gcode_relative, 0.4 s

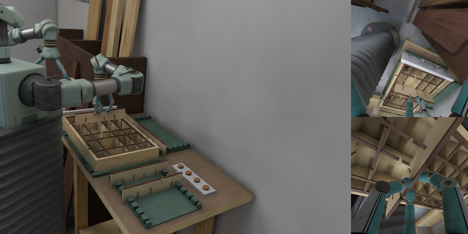R 469 -111 142, -9 -15 -99, -48 -86 17, 21, tips 0 -3 144, 22 14 147, -22 14 147. L 445 211 264, 0 -1 -100, 89 45 0, 142, tips 0 109 127, 95 -55 129, -95 -55 129. Base. Camera -691 -1046 715, 85 38 -37, 44 -89 11

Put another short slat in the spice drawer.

T1 G91 G1 X7.7 Y12.9 Z-4.7 A0.0 B0.0 C0.0 S18.9
T2 G91 G1 X-0.1 Y0.4 Z0.0
